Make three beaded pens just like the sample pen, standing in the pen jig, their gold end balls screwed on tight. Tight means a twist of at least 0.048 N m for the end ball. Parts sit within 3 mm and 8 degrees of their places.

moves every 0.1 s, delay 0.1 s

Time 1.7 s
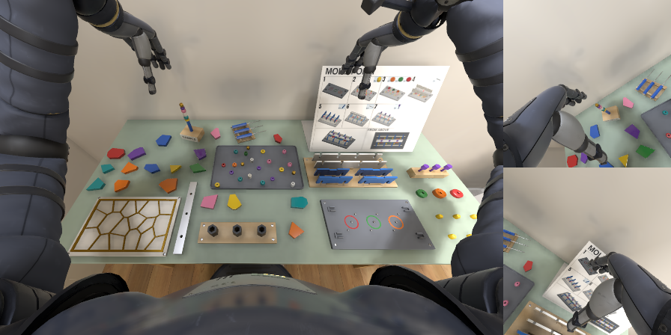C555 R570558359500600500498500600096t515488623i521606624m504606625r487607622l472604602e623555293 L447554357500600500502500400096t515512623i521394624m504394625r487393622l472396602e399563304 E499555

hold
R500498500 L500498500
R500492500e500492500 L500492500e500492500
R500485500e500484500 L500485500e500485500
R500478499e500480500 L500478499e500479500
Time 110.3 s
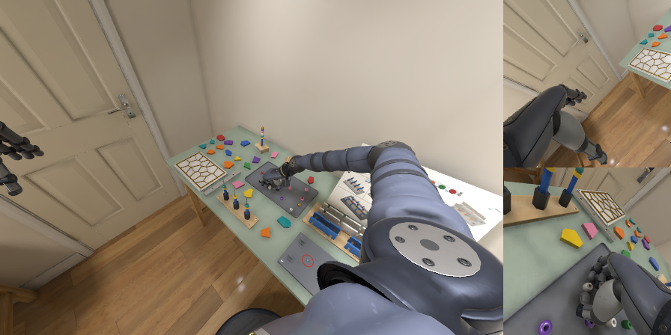C543 R527666387500600500409500542013t517527606i517566608m506543574r490540566l478539559e593571333 L393557311500600500551500414096t515512623i521394624m504394625r487393622l472396602e378566241 E469544

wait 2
R500500500t501504500i501496500
Rt501505500i501495500
Ri500495500
Ri500495500
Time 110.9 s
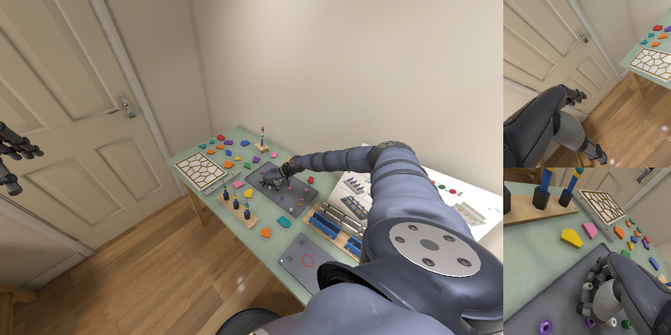C543 R527666387500600500409500542007t518531606i518562608m506543574r490540566l478539559e593571333 L393557311500600500551500414096t515512623i521394624m504394625r487393622l472396602e378566241 E469544

Rt500502500i501495500
Ri501495500
Rt500499499i500499499
Rt500502498i500497497m500500498r500501498l501500498
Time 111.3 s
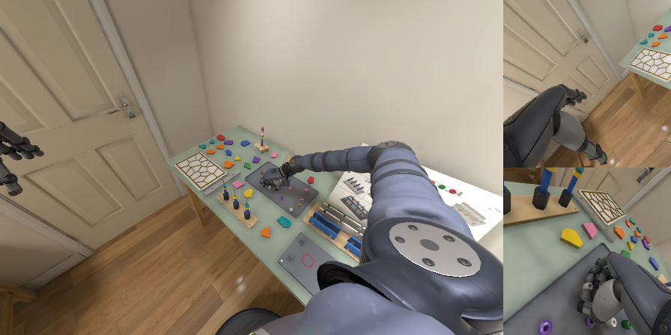C543 R527666387500600500409500542005t518531606i518559608m506543574r490540566l478539559e593571333 L393557311500600500551500414096t515512623i521394624m504394625r487393622l472396602e378566241 E469544

Ri500498498m500500497r500500497
Rt500504499i500497499m500500497r500500497l501500497
Ri501496499m500500497r500500497
Rm500500497r500500497l500500498
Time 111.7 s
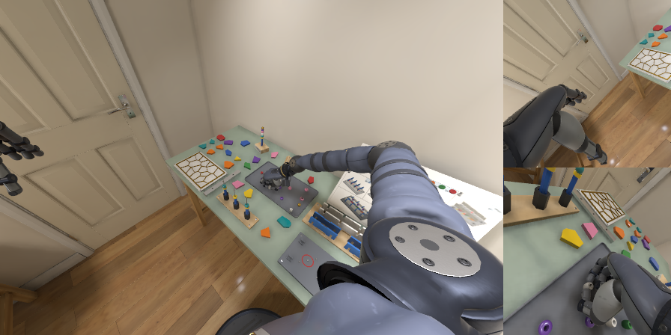C543 R527666387500600500409500542003t518533606i518558608m506544570r490540562l479539556e593571333 L393557311500600500551500414096t515512623i521394624m504394625r487393622l472396602e378566241 E469544

Ri501495498m500500497r500500497l500500498
Rm500500497r500500497l500500498
Rm500500497l500501498
Rm500501498r500501498
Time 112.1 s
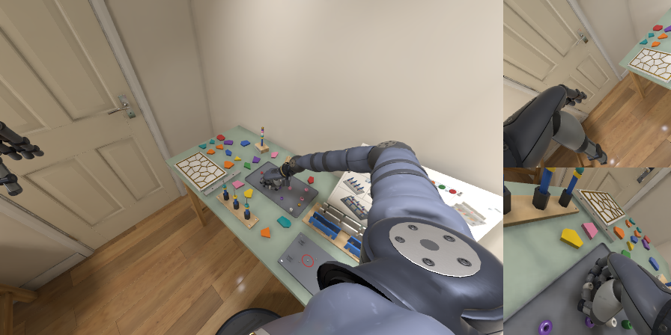C543 R527666387500600500409500542003t518533606i519558608m506544566r490540559l479540554e593571333 L393557311500600500551500414096t515512623i521394624m504394625r487393622l472396602e378566241 E469544

hold
R500498500e499496502
R500490500m500500499r500501499l500501499
R497479500
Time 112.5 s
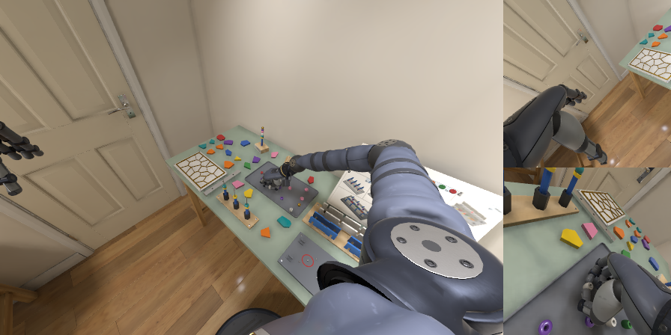C543 R527663387500600500409500542003t518533606i518558608m506544565r490541558l478541552e593568333 L393556311500600500551500414096t515512623i521394624m504394625r487393622l472396602e378566241 E469544

R488471496
R478466493
R470465490
R464467489e490477508
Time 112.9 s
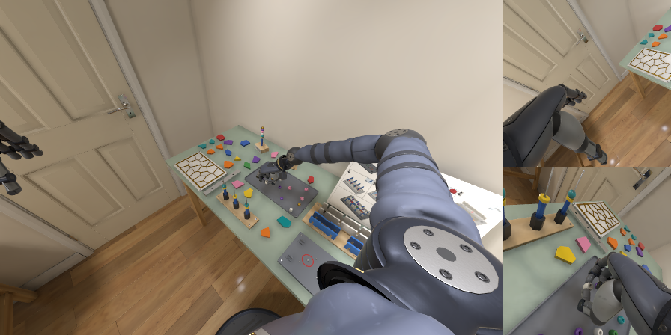C543 R517649384500600500409500542003t518533606i518558608m506544564r490542558l478541552e593560334 L393556311500600500551500414096t515512623i521394624m504394625r487393622l472396602e378566241 E469544

R461469488e485478510
R460470488e485485509
R460472487499501500500e485490508
R460473487e481489509
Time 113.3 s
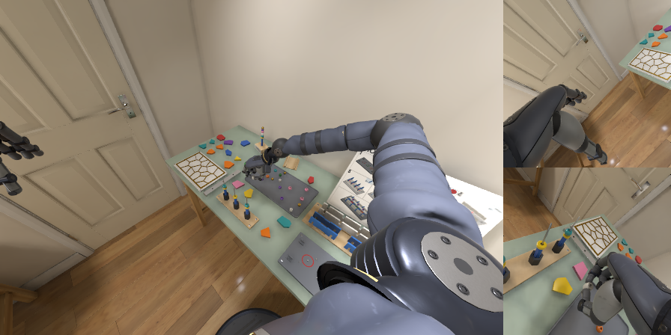C543 R500636379500600500409500542003t518533606i518558608m506544564r490542558l478541552e587554338 L393557311500600500551500414096t515512623i521394624m504394625r487393622l472396602e378566241 E469544

R458472487e477486510
R458474487e477487509
R459475487e474489509
R461478488e473488508
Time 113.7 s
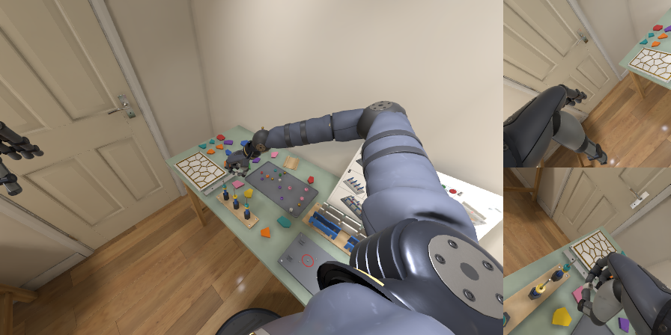C543 R482625374500600500409500542003t518533606i518558608m506544564r490542558l478541552e577548342 L394557311500600500551500414096t515512623i521394624m504394625r487393622l472396602e378566241 E469544

R469486490
R479494493
R490498496
R497500499500500501500
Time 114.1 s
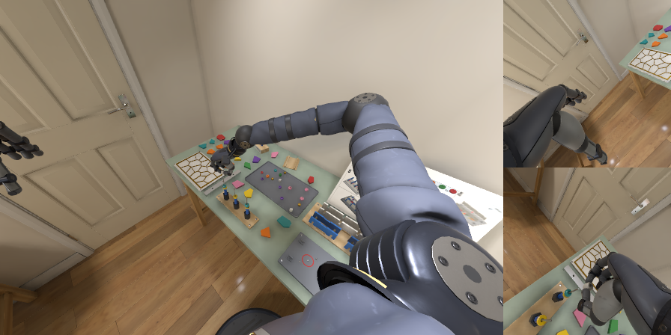C543 R474623371500600500409500542003t518533606i518558608m506544564r490542558l478541552e569546344 L394557311500600500551500414096t515512623i521394624m504394625r487393622l472396602e378566241 E469544

hold
R501500500
hold
hold
hold
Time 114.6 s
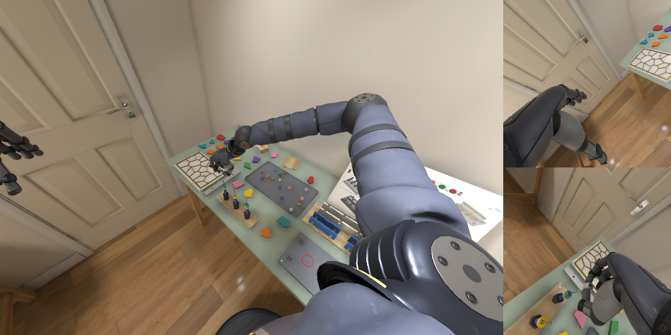C543 R474623371499600500409500542003t518533606i518558608m506544564r490542558l478541552e569546344 L394557311500600500551500414096t515512623i521394624m504394625r487393622l472396602e378566241 E469544

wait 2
R501506499
R501513499
R501515499
R500512500
